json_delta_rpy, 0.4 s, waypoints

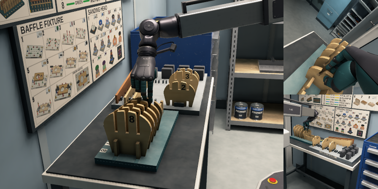R 759 274 144, 1 0 -100, 5 100 0, 15, tips 15 32 122, 24 62 123, 6 62 123, -8 31 77, -18 32 68. Base. Camera 625 1204 518, 16 -92 -36, -99 -15 -4

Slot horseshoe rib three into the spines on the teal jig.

{"arm": {"position": {"x": -13.0, "y": -27.2, "z": 33.4}, "rotation": {"roll": 0.3, "pitch": 0.2, "yaw": -0.5}, "grip": 0.18, "thumb": {"thumb_x": 0.0, "thumb_y": -1.0, "thumb_z": 0.0}, "index": {"index_x": 0.0, "index_y": 1.0, "index_z": 0.0}, "middle": {"middle_x": 0.0, "middle_y": 0.1, "middle_z": 0.0}, "ring": {"ring_x": 0.0, "ring_y": 1.0, "ring_z": 1.0}, "little": {"little_x": 0.0, "little_y": 1.0, "little_z": 2.0}}, "base": {"forward": 0.1, "left": 0.0, "turn_left": 0.0}}
